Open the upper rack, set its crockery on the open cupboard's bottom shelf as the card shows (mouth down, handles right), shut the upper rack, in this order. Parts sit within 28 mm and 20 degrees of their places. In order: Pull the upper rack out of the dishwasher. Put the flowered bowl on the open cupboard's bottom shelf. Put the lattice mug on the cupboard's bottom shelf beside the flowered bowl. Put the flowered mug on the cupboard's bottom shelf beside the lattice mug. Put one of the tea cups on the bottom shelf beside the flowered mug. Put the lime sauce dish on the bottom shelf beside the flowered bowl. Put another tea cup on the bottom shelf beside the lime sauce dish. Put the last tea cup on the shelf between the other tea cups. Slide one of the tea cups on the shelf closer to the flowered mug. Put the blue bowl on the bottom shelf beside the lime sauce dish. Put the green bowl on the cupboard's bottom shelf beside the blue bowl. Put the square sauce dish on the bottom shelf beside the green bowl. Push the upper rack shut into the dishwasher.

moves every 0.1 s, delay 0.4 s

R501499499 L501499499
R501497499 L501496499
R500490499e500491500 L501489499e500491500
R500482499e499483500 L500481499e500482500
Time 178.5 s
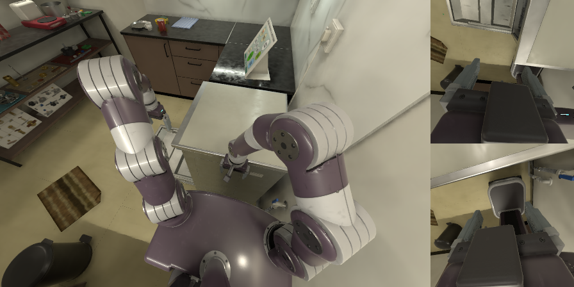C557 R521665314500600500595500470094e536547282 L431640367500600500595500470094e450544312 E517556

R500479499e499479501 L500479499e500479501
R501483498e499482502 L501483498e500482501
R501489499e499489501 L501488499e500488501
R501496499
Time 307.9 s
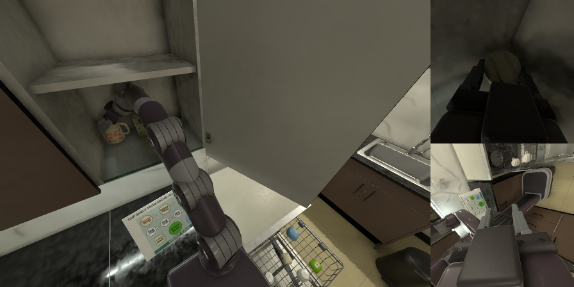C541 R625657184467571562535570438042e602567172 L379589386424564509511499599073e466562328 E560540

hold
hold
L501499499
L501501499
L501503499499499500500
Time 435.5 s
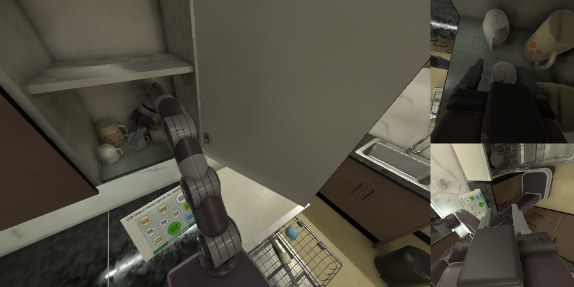C541 R625657184467571562534570438042e602568172 L409598372442574467451501587080e475560332 E560540

L482497493500507500500
L486499490500507501500
L492501486500507501500
L498502482500506500500
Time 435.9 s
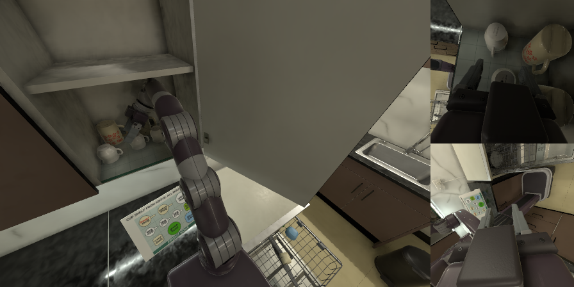C541 R625657184467571562534570438042e601568172 L406593370441575470455500589080e475558329 E560540

L502502480501506500500
L503501481501506500500
L502502485500505500500
L501501491
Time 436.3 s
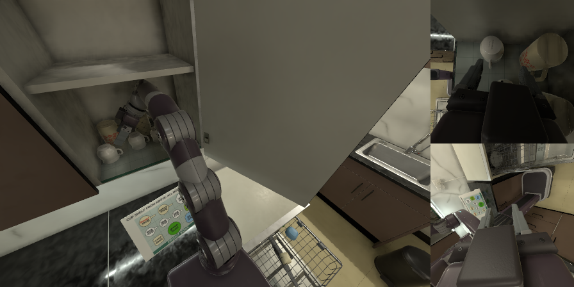C541 R625657184467571562535570438042e602567172 L400593365437574477465500594080e475554323 E560540

hold
L500501500500500499500
hold
hold
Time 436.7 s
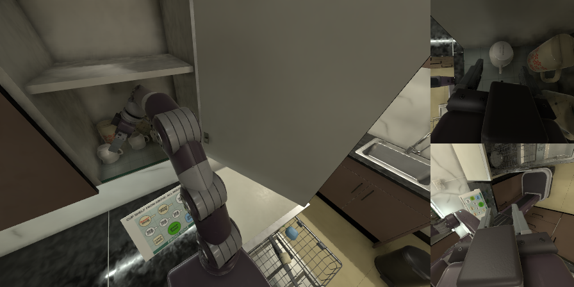C541 R625658184467571562534570438042e601568172 L400594358435574483474499597080e479547314 E560540

L496501499
L491504498500499500500
L487507497500498499500
L485508497500498499500
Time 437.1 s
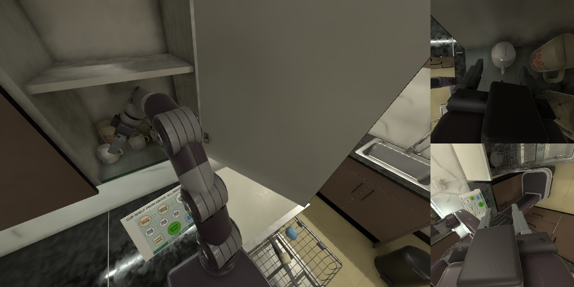C541 R625657184467571562534570438042e602568172 L400594357435574483474499597080e480547313 E560540

L485509498500498499500
L487509498
L490510498
L493510497
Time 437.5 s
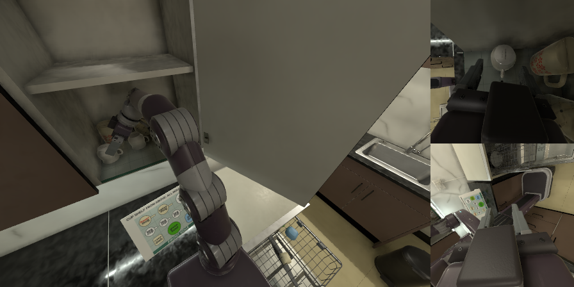C541 R625658184467571562534570438042e601568172 L397596356436575482473500596080e477548314 E560540

L495508497
L496506498
hold
L499501500
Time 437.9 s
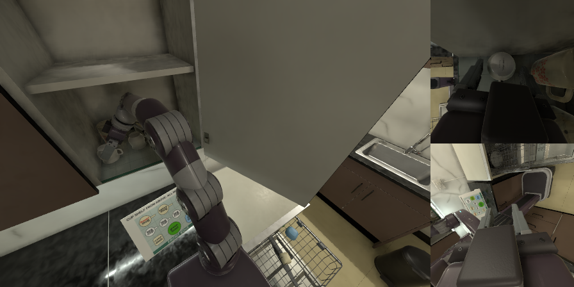C541 R625657184467571562535570438042e602568172 L391601355437575481471500596080e473551316 E560540

hold
hold
L501499500500499500460
L501499500500499500460
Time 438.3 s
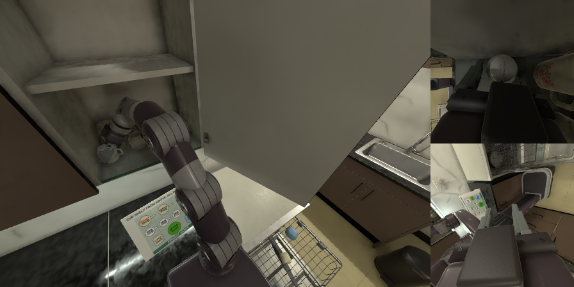C541 R625657184467571562534570438042e602568172 L389604354437575481471500596080e472552316 E560540

L501499501500500500460
L501499501500500500490
L500499500500500500490
L500499500500500500490
